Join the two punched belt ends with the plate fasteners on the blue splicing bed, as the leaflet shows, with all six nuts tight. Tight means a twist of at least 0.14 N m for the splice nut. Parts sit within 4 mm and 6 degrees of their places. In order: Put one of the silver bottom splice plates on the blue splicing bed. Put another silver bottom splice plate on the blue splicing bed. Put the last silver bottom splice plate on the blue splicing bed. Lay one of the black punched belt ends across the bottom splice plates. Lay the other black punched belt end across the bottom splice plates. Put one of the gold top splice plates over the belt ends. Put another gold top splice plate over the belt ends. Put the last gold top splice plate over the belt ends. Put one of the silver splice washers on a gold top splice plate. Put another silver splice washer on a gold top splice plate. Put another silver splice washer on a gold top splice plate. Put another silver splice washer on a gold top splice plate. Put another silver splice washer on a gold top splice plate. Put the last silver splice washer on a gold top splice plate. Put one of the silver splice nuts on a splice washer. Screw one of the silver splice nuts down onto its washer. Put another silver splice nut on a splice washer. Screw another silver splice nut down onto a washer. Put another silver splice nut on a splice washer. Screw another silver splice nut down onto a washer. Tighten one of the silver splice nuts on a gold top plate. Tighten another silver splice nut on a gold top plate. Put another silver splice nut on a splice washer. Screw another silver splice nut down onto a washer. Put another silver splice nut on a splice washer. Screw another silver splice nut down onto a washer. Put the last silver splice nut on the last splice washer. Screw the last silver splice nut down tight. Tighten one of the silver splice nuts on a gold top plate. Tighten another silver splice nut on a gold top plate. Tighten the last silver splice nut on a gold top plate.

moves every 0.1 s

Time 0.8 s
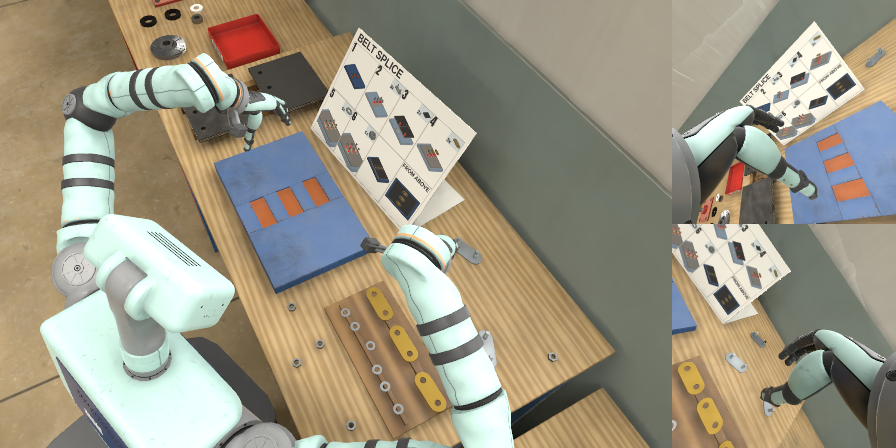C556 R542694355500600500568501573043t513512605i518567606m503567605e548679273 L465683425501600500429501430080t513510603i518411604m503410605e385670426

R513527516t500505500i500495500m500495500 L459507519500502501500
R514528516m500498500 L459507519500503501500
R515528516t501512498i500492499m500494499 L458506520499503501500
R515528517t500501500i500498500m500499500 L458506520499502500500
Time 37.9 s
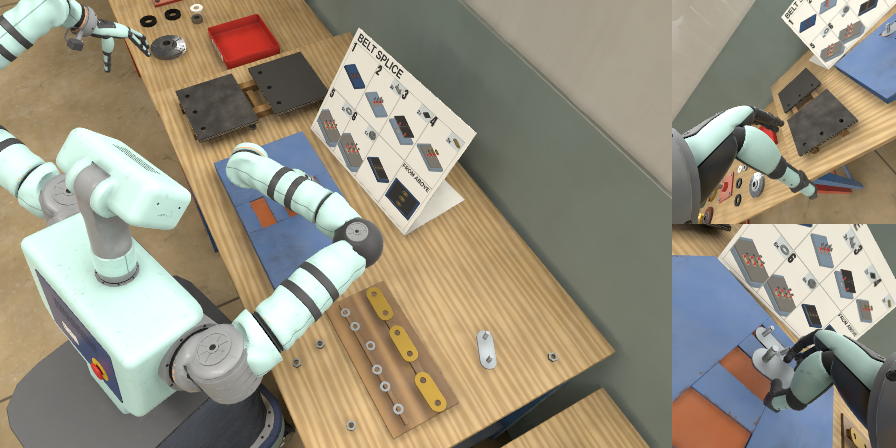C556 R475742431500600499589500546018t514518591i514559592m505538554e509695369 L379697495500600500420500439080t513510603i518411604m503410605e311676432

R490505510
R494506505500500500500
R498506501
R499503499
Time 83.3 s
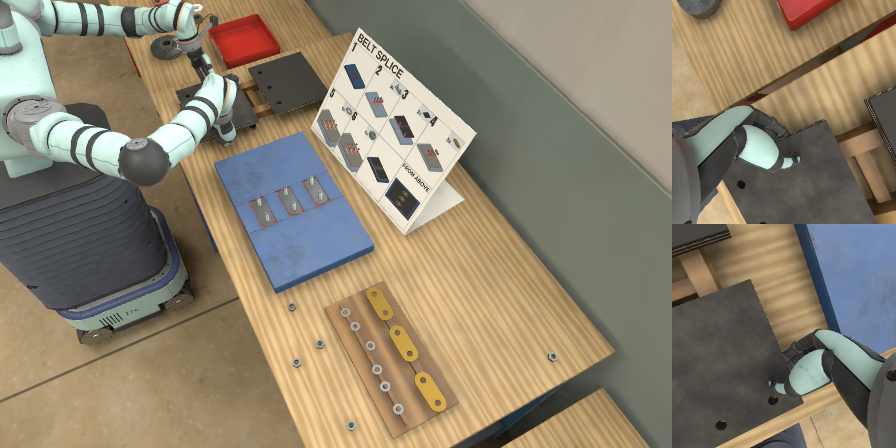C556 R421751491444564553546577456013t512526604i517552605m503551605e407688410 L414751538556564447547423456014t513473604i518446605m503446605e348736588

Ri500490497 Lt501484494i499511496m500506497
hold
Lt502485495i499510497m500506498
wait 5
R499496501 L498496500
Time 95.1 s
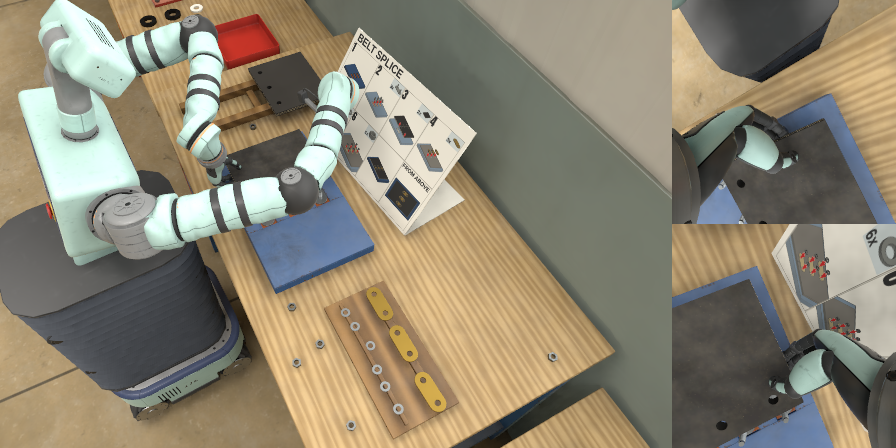C556 R487742456447564445544576547013t512527604i518552605m503552605e480695398 L440742449553564555544423547012t512471603i518446605m502447605e419686504

R498499500 L498499500
R498500501 L498500500
L499500500
R498499500 L499500500
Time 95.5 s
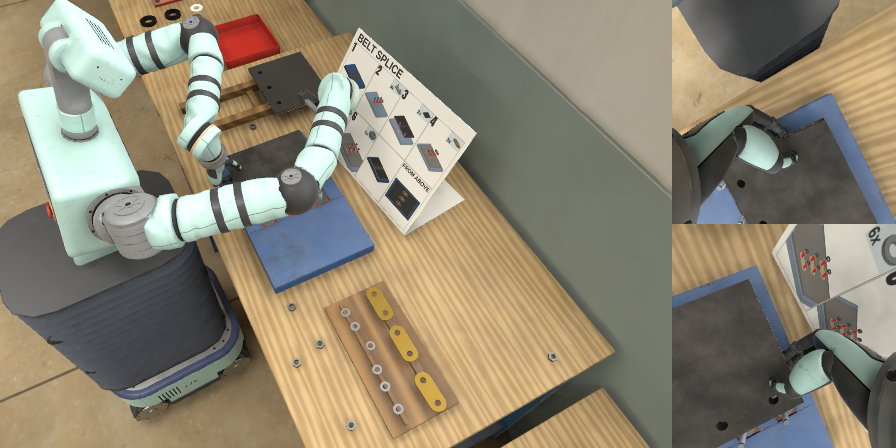C556 R487743456447564445544576547013t512527604i518552605m503552605e480695398 L440743449553564555544423547012t512471603i518446605m502447605e419687504

R498500500 L498500500
R498500500 L498500500
R498500500 L498501500
R498501500 L498501500
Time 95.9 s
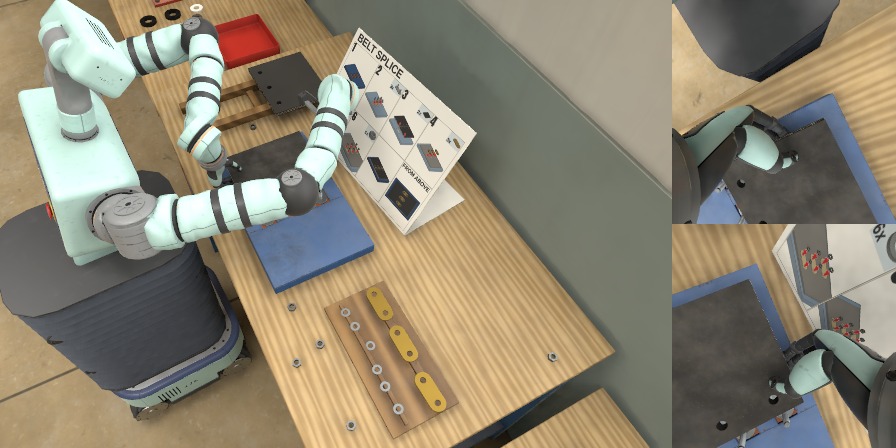C556 R487744456447564445544576547013t512527604i518552605m503552605e480696398 L440744449553564555544423547012t512471603i518446605m502447605e420688504

R498501500 L498501500
R498500500 L498501500
R499500500 L499501500
R499501500 L499501500
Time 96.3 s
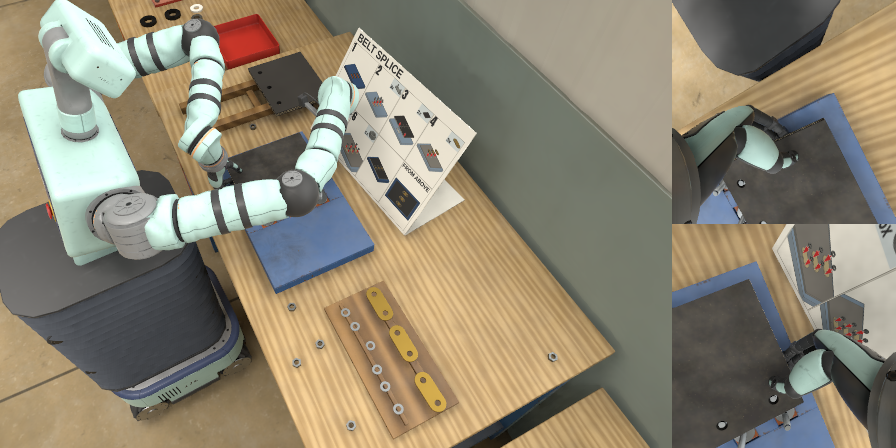C556 R487745456447564445544576547013t512527604i518552605m503552605e480696398 L440745449553564555544423547012t512471603i518446605m502447605e420689504

hold
R498499500 L498499500
hold
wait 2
R499498500500500500500t501508498i499495499m501497499 L499498501500500500500t501494498i500505498m501504498
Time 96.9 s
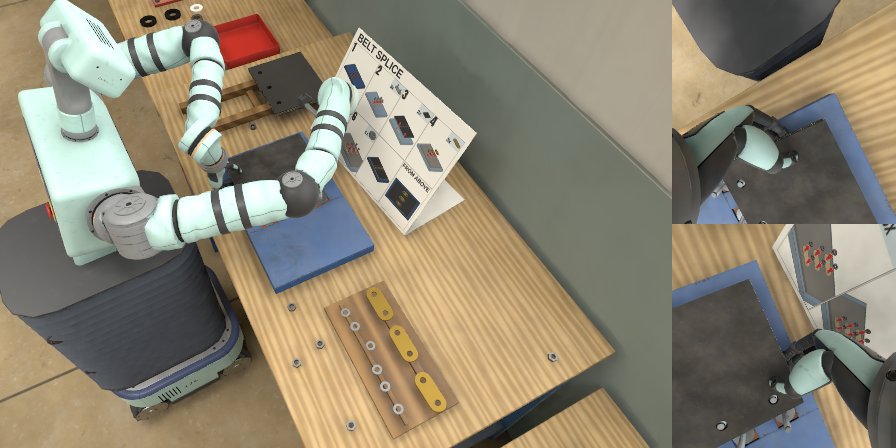C556 R487746456447565445545576547013t512527604i518552605m503551605e480697398 L440746449553564555544423547012t512471603i518446605m502447605e420689504

Rt500501500i500499500m500501500 Lt500501500i500501500m500501500
Rt500499500i500501500 Li500499500m500499500
Rt500498500i500501500m500502500 L498498500t500501500i500498500m500498500
R499498501t500498500i500501500m500503500 L498498499t500502500i500498500m500498500
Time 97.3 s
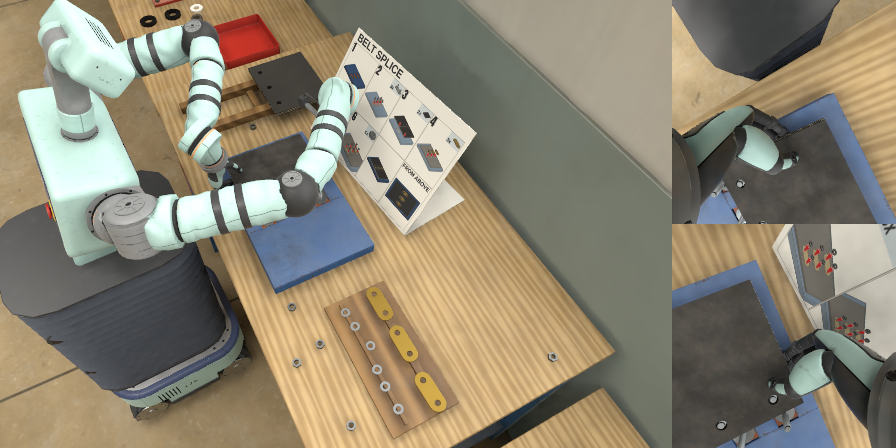C556 R487746456447564445544577547016t512525604i518555606m503552605e480697398 L440746449553564556544423547015t512472603i518444605m503446606e420689504

R500498501t500498500i500501500 L497498499m500498500
R501498501m500504500 L496499499
R502498502i500500499 L495499499m499498500
R502498502t499499500m499504500 L494498499
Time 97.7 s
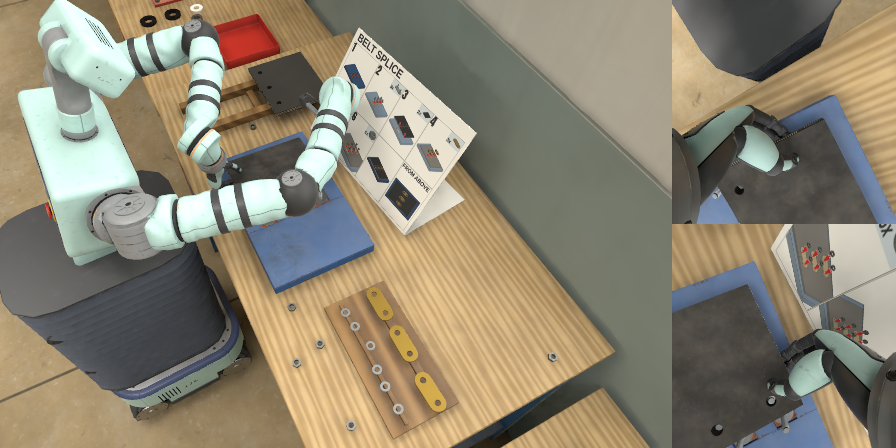C556 R488746457447564445544577547019t513523604i518557606m503553605e480697399 L439746448553564555544423547017t512474603i518442606m502445605e420689504

R502498501m499505500 L494498499i500501499m500497499
R503498501 L495499498m500497499
R503498502t500501500 L495499498
R502499501i500498500 L495498498
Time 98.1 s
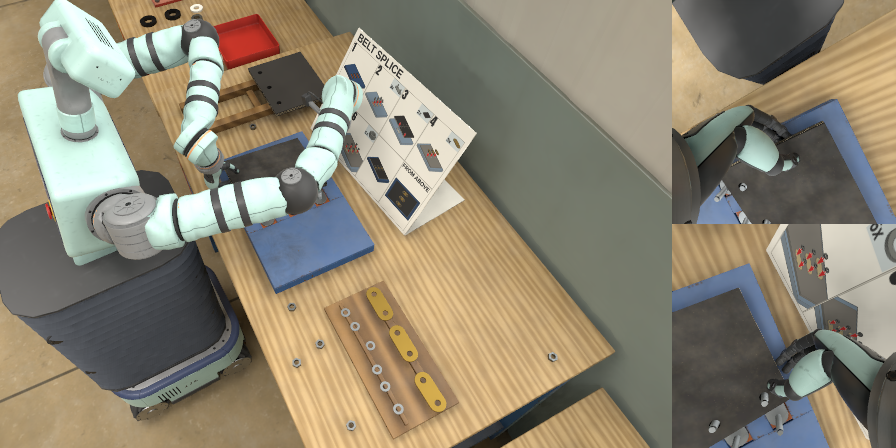C556 R490745457447565445544576547020t512523604i518556605m503555604e479697400 L438746448553564555544423547017t512474603i518443605m502445604e420688503

R501499501i500499500m500504502 L495498498i500501501m500496501
R501499501 L494498498
R500498501 L494498498
R500498501 L494499499
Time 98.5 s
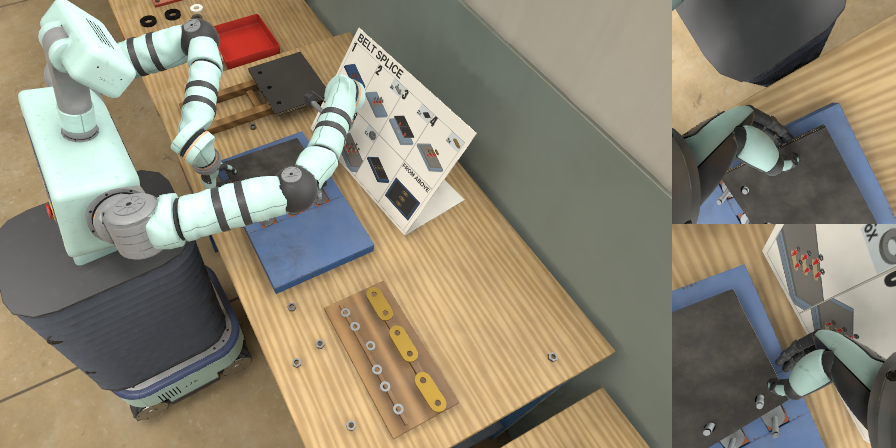C556 R491746458447564445544576547020t512524604i518555605m503557606e479697401 L436745447553564555544423547018t512474603i518444606m502443605e420688502

R501498501 L495499499
R501499501m500501500 L495499499
R500499501m500499500 L495499499
Lm501497501
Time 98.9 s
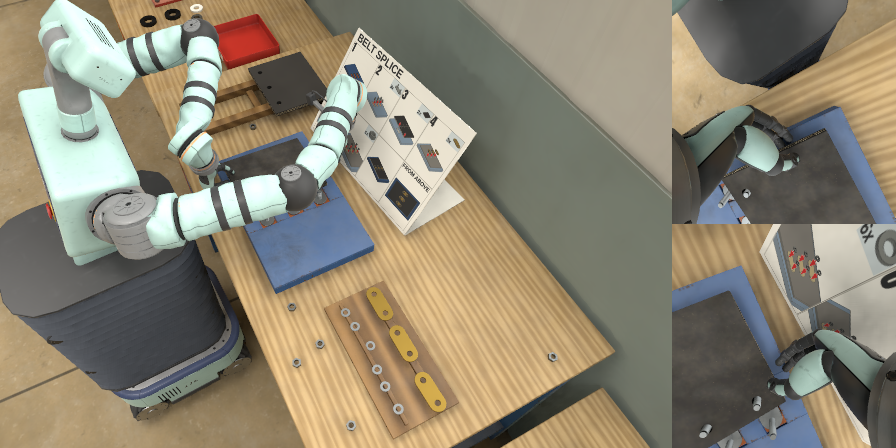C556 R492746458447564445544576547020t512524604i518555605m503557606e479698402 L435745446553564555544423547017t512474603i518444606m502444605e420687502

R499498500
Rt500499500i500501500
Rm501500499 Lm500500499
L498499500m500501499
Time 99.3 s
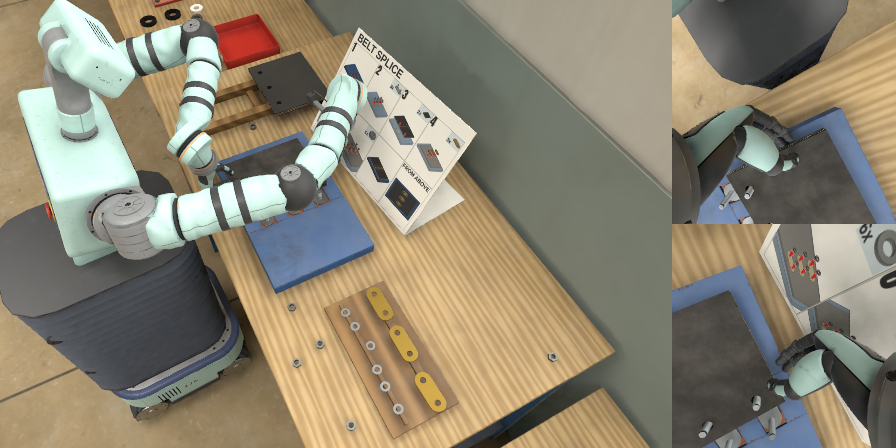C556 R492746458447564445544576547021t512523604i518556605m503557605e479698402 L435745446553565555544424547019t512474603i518444606m503441606e420687502

R498494500 L495499499
R498490500t501499500 L492498497m500502500
R497488499 L492493497t500501500
R497486499 L495488498t500502501e499496500
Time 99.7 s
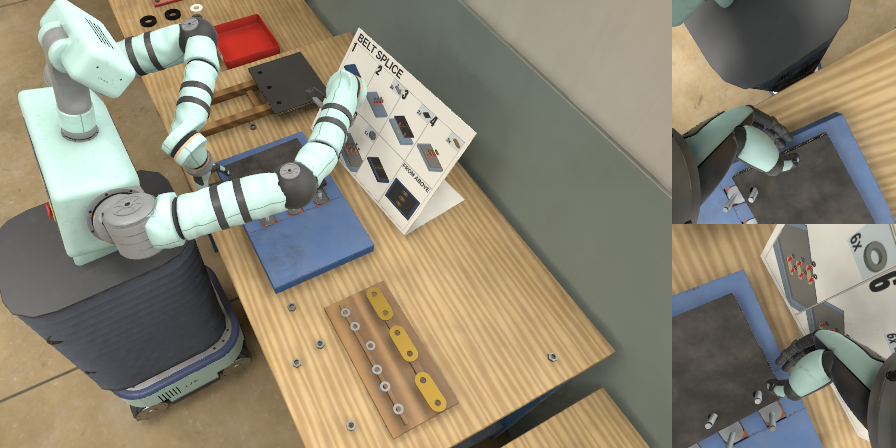C556 R492742458447565445544576547022t513522604i518556605m504557605e479696402 L432744445553564555544423547018t512475604i518444606m503443605e420685501

R497486499 L497485499t500503501i500499500e499495501
R496487499 L499485500m501500500
R496486499 L500485500t501502500
R497485499 L499483500
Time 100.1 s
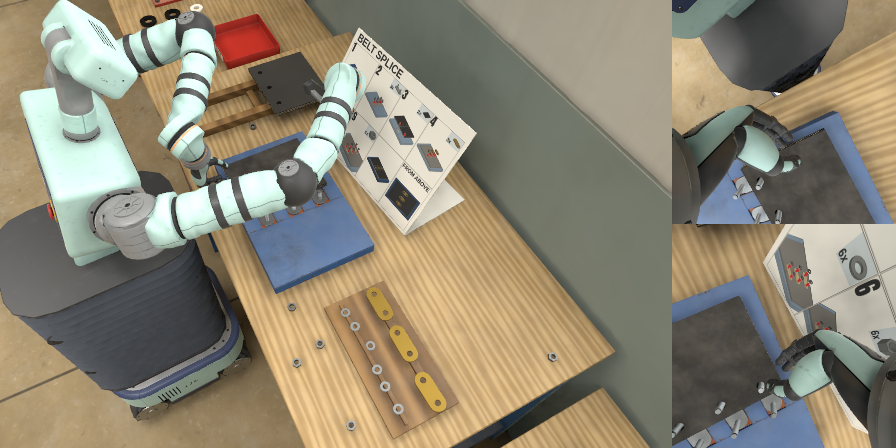C556 R491737458447565445544576547022t513522604i518556605m504557605e479692401 L432738445553564555544424547021t512477604i518443606m503443605e419682500

R496486499 L498484500
R496487499 L498485500
R497488499 L499486500
R497489499 L500487500
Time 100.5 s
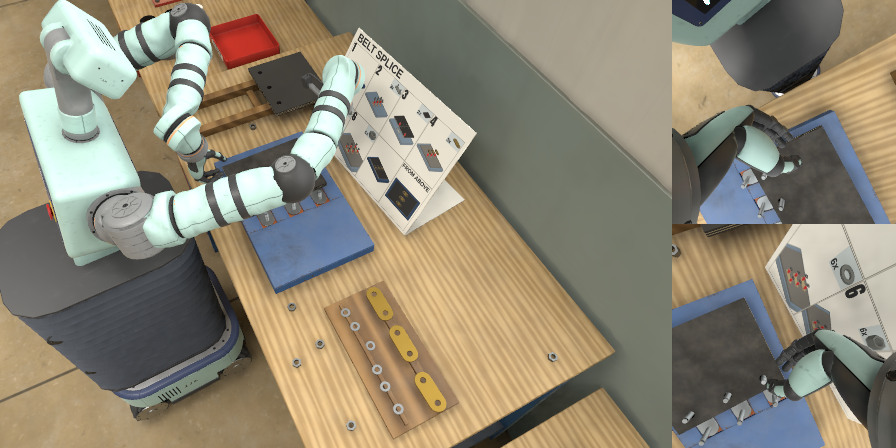C556 R490732457447565445545576547022t513522604i518556605m504557605e478689400 L432731445553564555544423547022t513478604i518443606m504443605e418677500

R497493500 L499492500
hold
R499498500
hold
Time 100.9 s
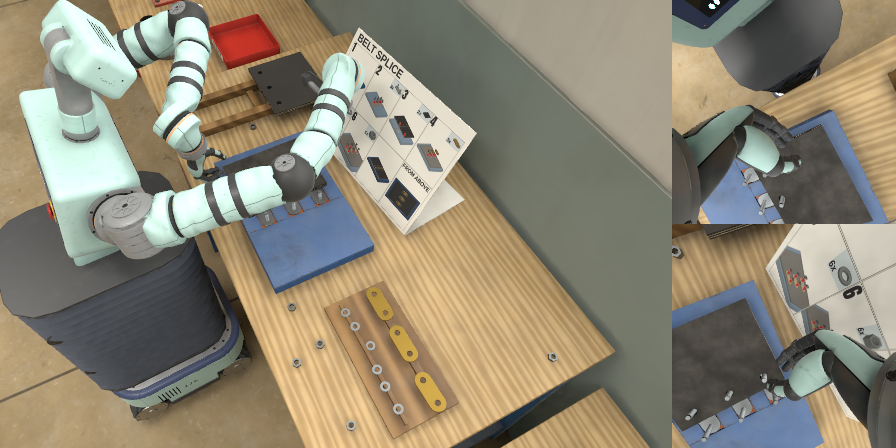C556 R490731457447565445544576547022t513522604i518556605m504557605e478688400 L432730445553564555544423547022t513478604i518443606m504443605e417675500

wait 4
L499499500
hold
hold
L499505501
L500511501
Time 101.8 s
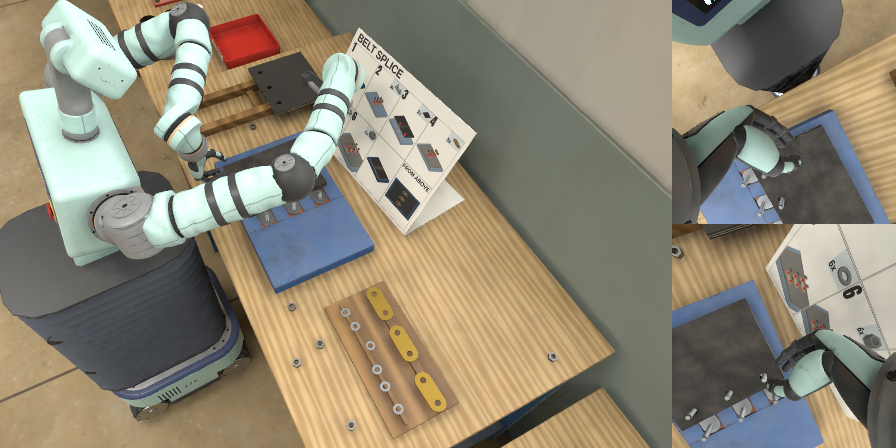C556 R490731457447565445544576547022t513522604i518556605m504557605e478688400 L433733445553564556544423547022t513478604i518443606m504443605e417676500

L500515501
L500517501
L500517501
L500517501e504520503
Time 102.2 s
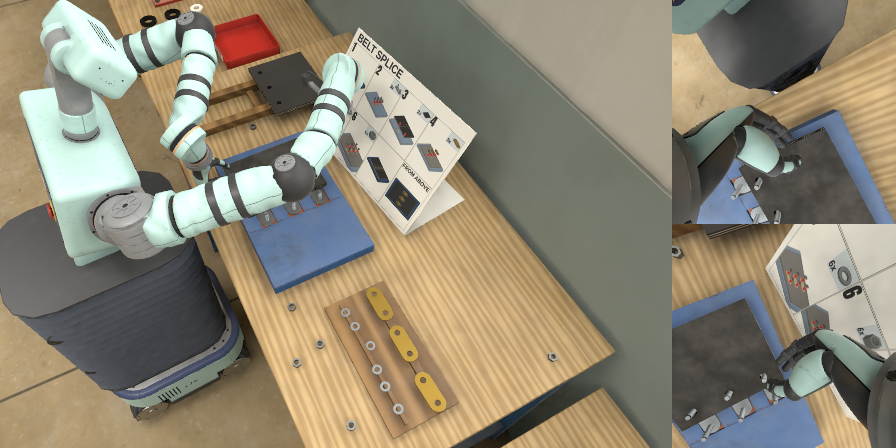C556 R490731457447564445544576547022t513522604i518556605m504557605e478688400 L433741445553564556544423547022t513478604i518443606m504443605e419682500

L499515501e503519503
L499512501
L499509500
L499506500
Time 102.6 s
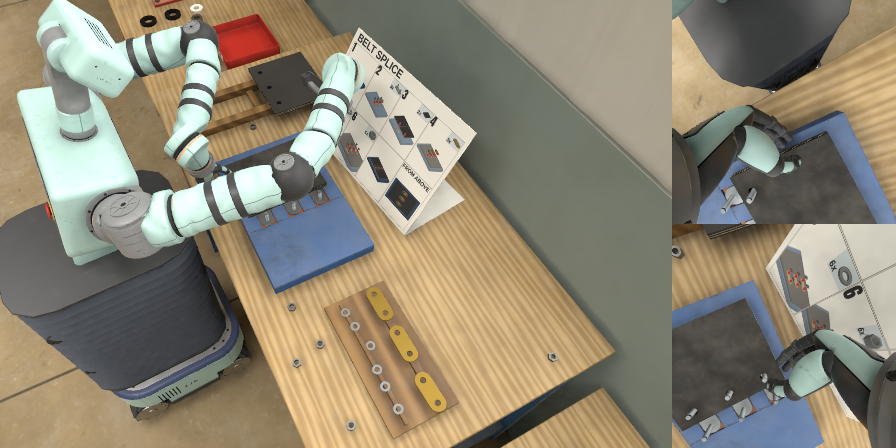C556 R490731457447564445544576547022t513522604i518556605m504557605e478688401 L433746445553564556544423547022t513478604i518443606m504443605e420688501

hold
hold
hold
L501499501
L502499502m499498501
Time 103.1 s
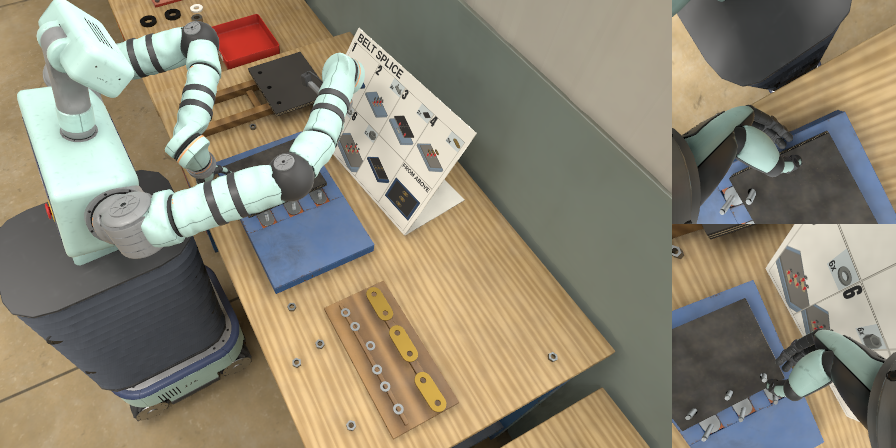C556 R490731457447565445544576547022t513522604i518556605m504557605e478688401 L434746445553564555544424547021t513478604i518443606m504445605e420688501

L502500503
L502500503m499497501
L502500503
L503500503m500496501
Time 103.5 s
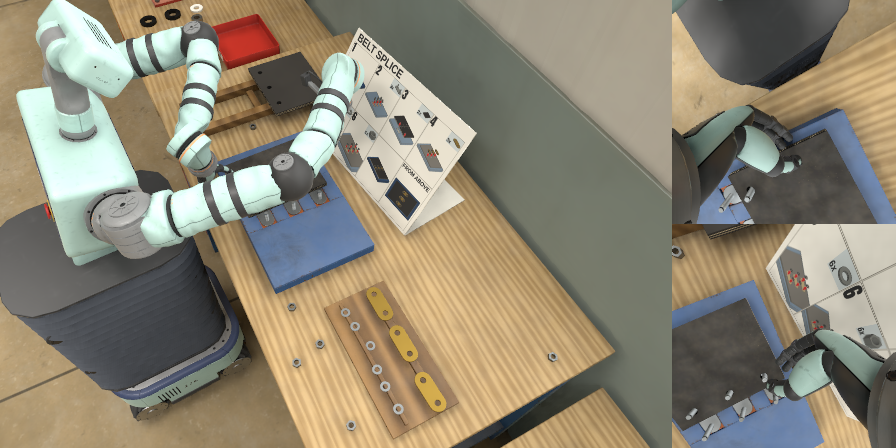C556 R490731457447565445544576547022t513522604i518556605m504557605e478688401 L434746446553565555545424547021t513478604i518443606m503445605e420689502

L504500503m500496501
L504501503m500496501
hold
Lm500496502
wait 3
L503501503m499496503
hold
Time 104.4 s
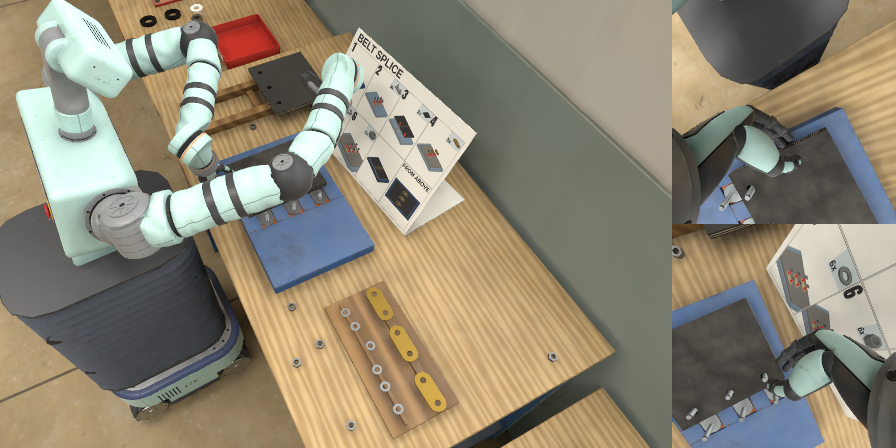C556 R489731457447565445545576547022t513522604i518556605m504557605e478688401 L435746446553565555545424547022t513478604i518443606m504443605e420689502

L503500503
hold
hold
hold
Lm499498501
hold
Lm499499501
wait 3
L504501503m499500501
hold
L504501503
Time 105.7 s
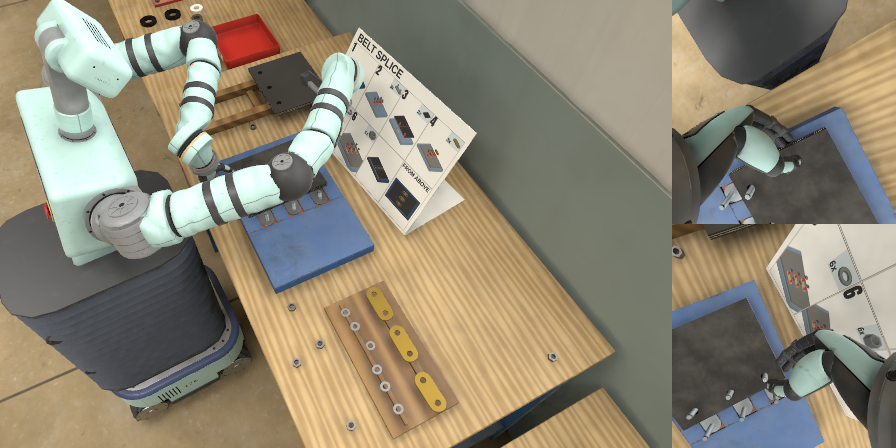C556 R489731457447565445545576547022t513522604i518556605m504557605e478688401 L435746446553565554545424547022t513478604i518443606m504442606e420689502

L505501503
L505501504m498501500
hold
L505501503m499502500
Lm499503500
hold
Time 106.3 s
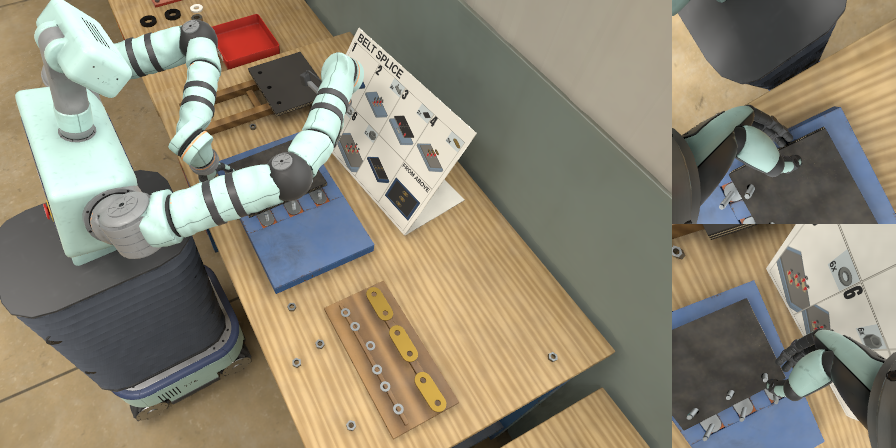C556 R489731457447565445545576547022t513522604i518556605m504557605e478688401 L435745446552566554546425547023t513478604i518443606m503441606e420689502

Lm499504500
hold
Lm499505499
hold
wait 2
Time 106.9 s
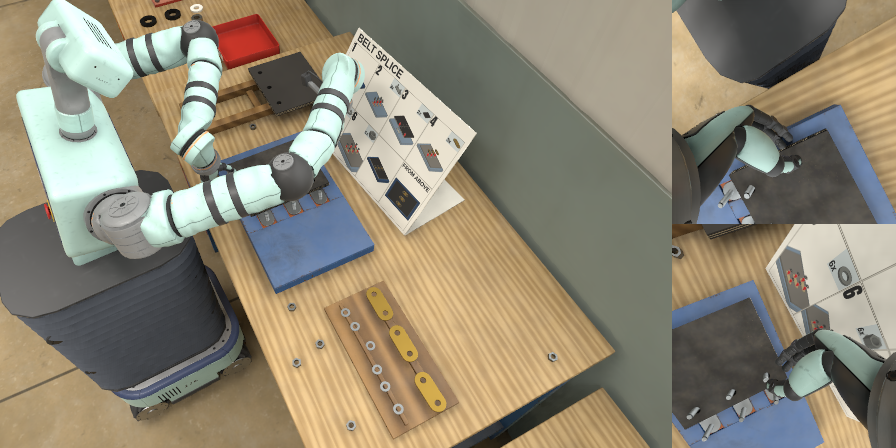C556 R490731457447564445544576547022t513522604i518556605m504557605e478688401 L436746446552565555545424547021t513478604i518443606m503445605e420689503

Lm500501500
hold
L499500501
L495498500
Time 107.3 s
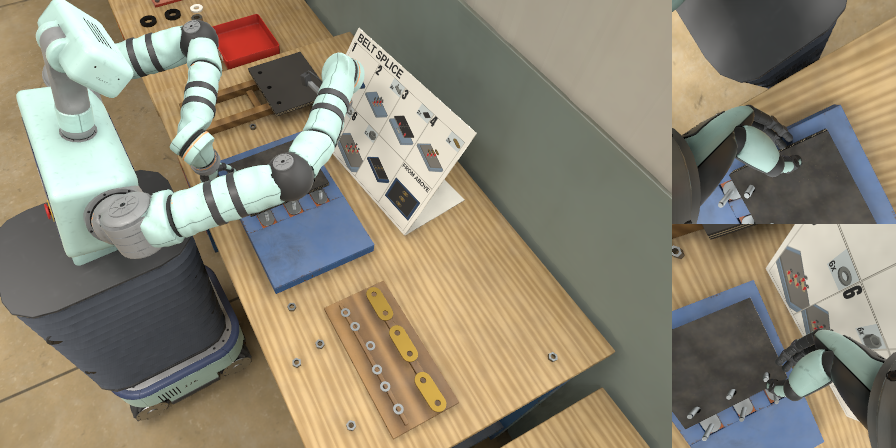C556 R490731457447565445544576547022t513522604i518556605m504557605e478688401 L436746446553565555545424547021t513478604i518443606m503445605e420688502

L493493498m501500500
L492486497m501498500
L494480498
L498478500m500498500
